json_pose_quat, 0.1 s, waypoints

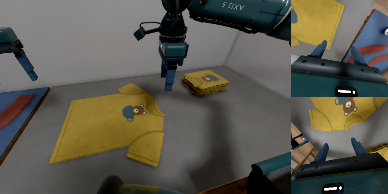R 416 -167 997, 0 0 -100, 98 -20 0, 72. L 481 267 1027, 0 0 -100, -15 99 0, 78. Base. Head -14 39. Camera 112 -21 1193, 75 -19 -63, -25 -97 0
{"right": {"position": [0.416, -0.167, 0.997], "rotation": [0.001, -0.776, -0.631, -0.002], "gripper": 0.072}, "left": {"position": [0.481, 0.267, 1.027], "rotation": [0.001, 0.075, -0.997, -0.001], "gripper": 0.078}, "base": [0.000, 0.000, 0.000], "head": [-0.249, 0.681]}

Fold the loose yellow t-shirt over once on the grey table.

{"right": {"position": [0.437, -0.165, 0.979], "rotation": [0.002, -0.783, -0.622, -0.002], "gripper": 0.050}, "left": {"position": [0.495, 0.263, 1.006], "rotation": [0.001, 0.157, -0.988, -0.001], "gripper": 0.051}, "head": [-0.248, 0.684]}
